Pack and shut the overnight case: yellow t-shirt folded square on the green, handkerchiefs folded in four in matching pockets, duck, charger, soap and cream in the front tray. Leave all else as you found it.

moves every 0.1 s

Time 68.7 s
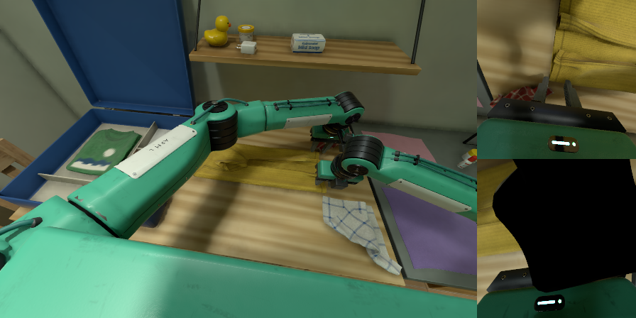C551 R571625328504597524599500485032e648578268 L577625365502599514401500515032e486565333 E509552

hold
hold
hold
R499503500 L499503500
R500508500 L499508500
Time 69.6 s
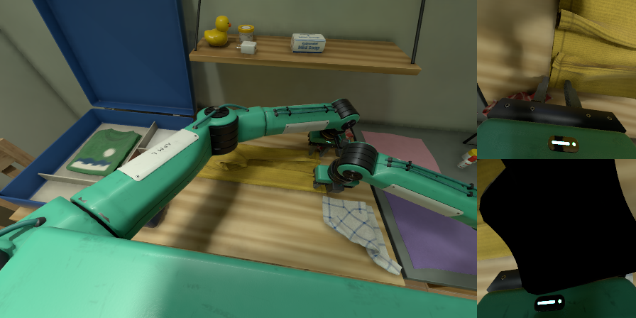C551 R572631328504597524599500485032e648581267 L577632365502599514401500514032e486568332 E509552

R499508499 L499508499
R500507499 L498507499
R500504499 L498504499
hold
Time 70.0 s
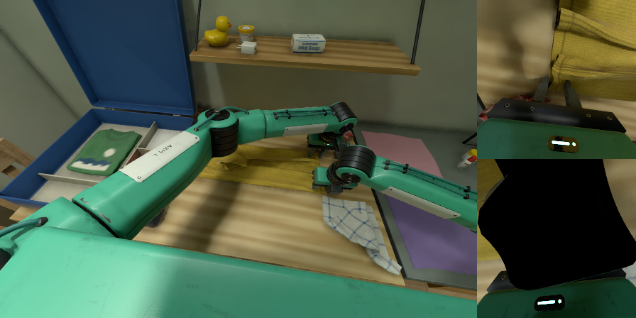C551 R572633329504597524599500486032e648582266 L577634365502599514401500515032e487570332 E509552

hold
R500503499
R500503499500500500495 L499501499500500500494
R499503499 L498501499
R498503499500500500495 L498501499500500500490
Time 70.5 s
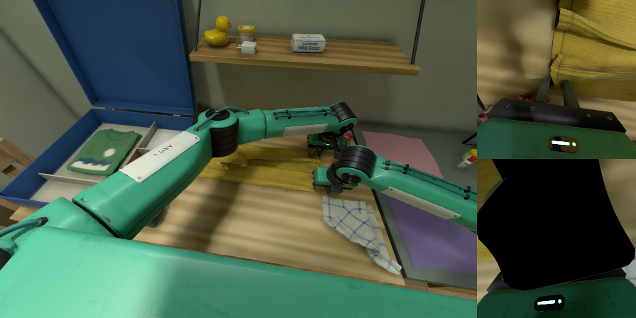C551 R572633329503597525599500486027e649582266 L577634365502599514401500515026e487570332 E509552

R497503499 L497501500
R496503499499501500495 L497501500500500500497
R496503499 L496501500
R496503500500500500495 L496502500500500499495
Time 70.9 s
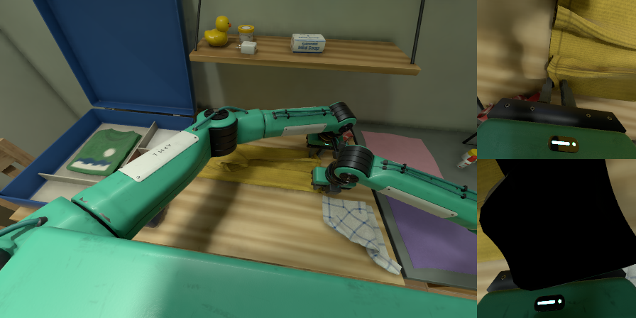C551 R571633329504597524599500485013e648582267 L576634366502599514401500515013e486570332 E509552

R496503500 L496502500
R497503499500500500496 L496502500500500500496
R497503499 L495502500
R497503500499500500497 L496502500500500500497
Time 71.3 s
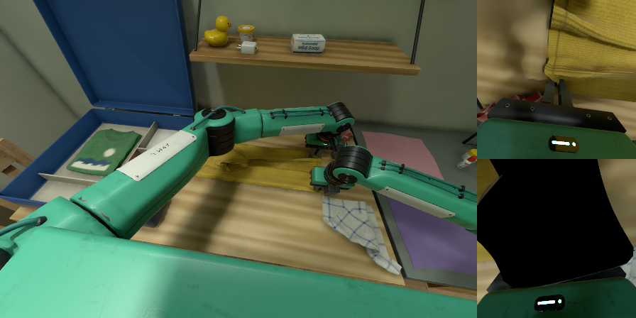C551 R570633329504597525599500485002e647583268 L575634366502599514401500515004e484570333 E509552

R497503500 L496502500
R497503500500500500505 L497503500500500500503
hold
R498503499500500500495 L497502500500500500495
